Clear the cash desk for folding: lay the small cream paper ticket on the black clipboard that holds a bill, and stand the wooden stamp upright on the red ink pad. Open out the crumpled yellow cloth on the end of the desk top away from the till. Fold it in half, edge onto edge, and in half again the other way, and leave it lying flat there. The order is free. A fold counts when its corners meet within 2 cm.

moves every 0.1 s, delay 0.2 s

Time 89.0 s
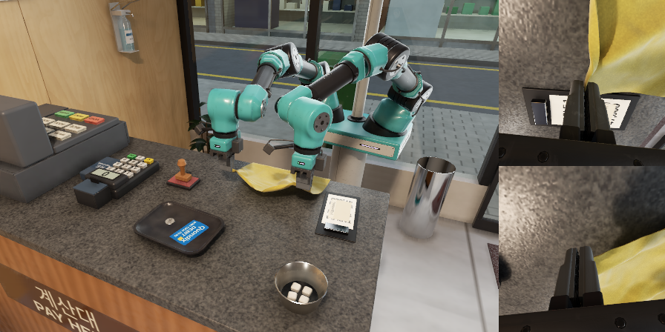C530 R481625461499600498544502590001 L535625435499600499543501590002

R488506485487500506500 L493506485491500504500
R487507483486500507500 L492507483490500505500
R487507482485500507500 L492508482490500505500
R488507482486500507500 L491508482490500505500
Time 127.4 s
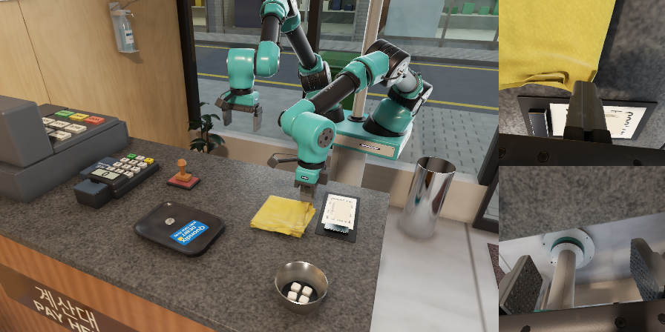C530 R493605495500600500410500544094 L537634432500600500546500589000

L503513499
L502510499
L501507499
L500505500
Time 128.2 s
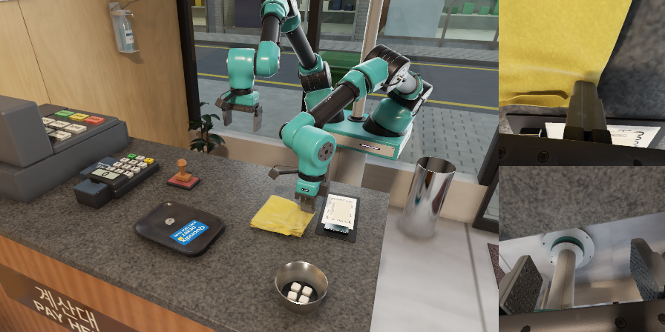C530 R493605495500600500410500544094 L538642432500600500546500589000

L497476494498500501500
L492480484493500503500
L486489473488500506500
L483495467485500508500
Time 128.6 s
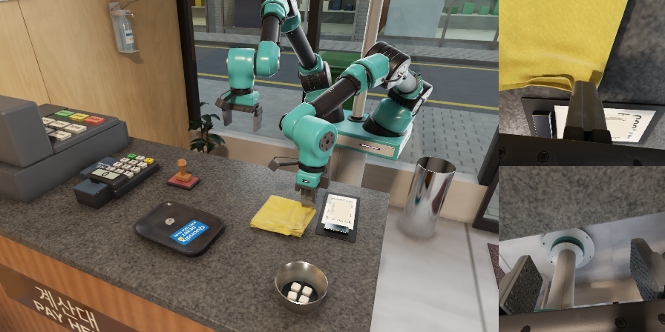C530 R493605495500600500410500544094 L537634429499600497546503589000

L481497463483500508500
L482501466485501508500
L485505471487501507500
L490510479492500504500
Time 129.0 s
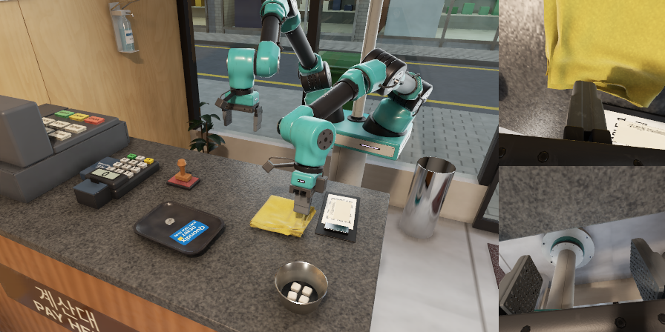C530 R493605495500600500410500544094 L531632417489597478544524586000

L494515488
L497516493
L498514496
L499512497
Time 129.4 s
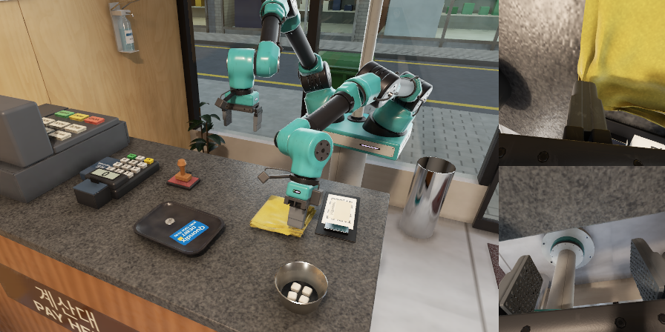C530 R493605495500600500410500544094 L526636408483593467543537582000

L499509498
L499506499
hold
hold
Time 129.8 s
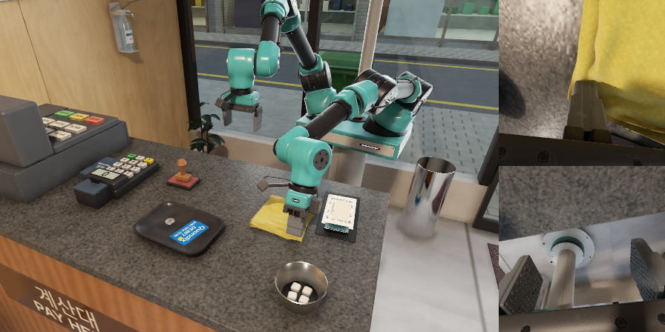C530 R493605495500600500410500544094 L525641406483593467543537582000

L500501500
L500495501
L501488502
L503480504501500500500
L507477508503500499500
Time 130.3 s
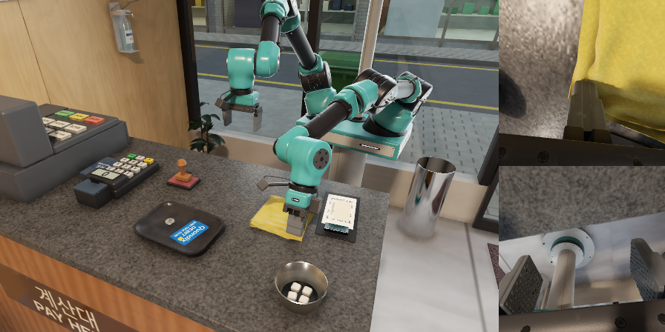C530 R493606495500600500410500544094 L525640406483593467543537582000

L514481517506500496500
L521487523509500495500
L520491522509500496500
L516494517507500496500
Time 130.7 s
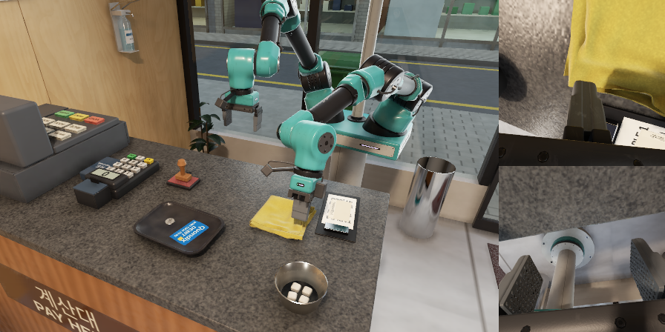C530 R493605495500600500410500544094 L529632411485595471544532584000

L509497510505500497500
hold
hold
hold
